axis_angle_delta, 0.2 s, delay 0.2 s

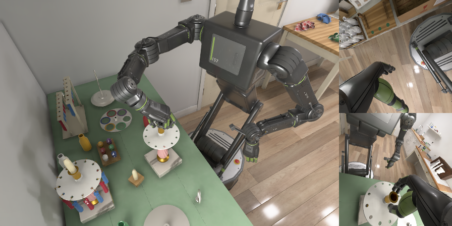R 505 12 1030, -1 -1 -100, -73 68 0, 36, tips 15 21 124, 24 72 125, 6 72 125, -10 41 66, -22 39 60. L 85 269 698, -78 7 -62, -62 -19 76, 96, tips 15 12 123, 21 -106 124, 4 -106 125, -13 -107 122, -28 -104 102. Base. Camera 830 400 1630, -48 -49 -73, -71 70 -1

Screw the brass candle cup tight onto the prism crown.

right position: 0.0 0.1 -0.2; rotation: -0.01 0.03 1.00 7.4; gripper: 3.6; thumb: 0.0 0.0 0.0; index: 0.0 0.1 0.0; middle: 0.0 0.1 0.0; ring: 0.0 0.0 0.0; little: 0.0 0.0 0.0
left position: 0.0 0.0 0.0; rotation: 0.86 -0.51 -0.01 0.1
base: 0.0 0.0 0.0
